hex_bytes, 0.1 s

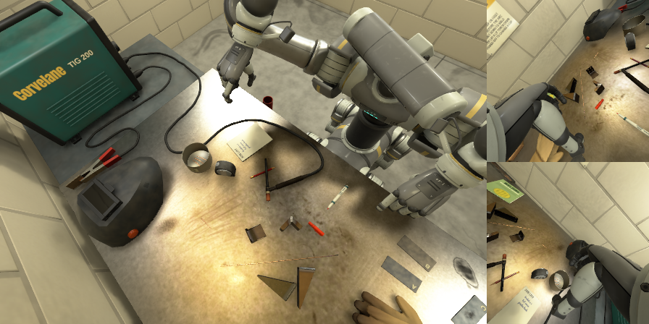R -47 422 388, 0 100 0, -69 0 -72, 39, tips 13 4 99, 13 74 98, 5 36 63, -9 34 56, -18 33 51. L 281 494 125, 0 100 0, 85 0 52, 39, tips 13 -3 99, 13 -74 98, 5 -36 63, -9 -34 56, -18 -33 50. Camera 745, -8 90 42, 100 9 0

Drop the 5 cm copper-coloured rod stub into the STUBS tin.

8348EB8A78067FF7F0AC68018327F78017D88008008008008008008008008008008087DA82E7FE7FD8D1AC48037DD7F7801828800800800800800800800800800800
